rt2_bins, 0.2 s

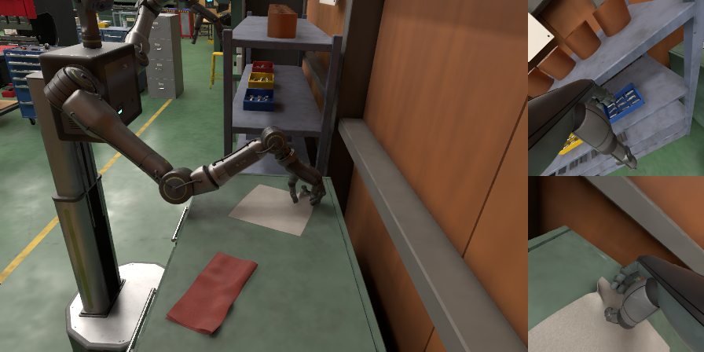R 825 -289 1098, 1 0 -100, 100 0 1, 38, tips 18 28 148, 28 84 149, 8 84 149, -12 48 79, -25 46 71. L 400 409 1497, 0 0 -100, -100 0 0, 114, tips 18 13 147, 25 -124 148, 5 -125 149, -15 -125 145, -33 -123 122. Camera 681 -1287 1707, 0 88 -47, 100 2 5

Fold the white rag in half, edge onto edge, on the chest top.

0 125 126 128 127 127 141 163 128 128 128 128 128 128 128 128 128 128 128 128 128 128 128 128 128 128 128 128 128 0 128 128 128 128 128 128 128 128 128 128 128 128 128 128 128
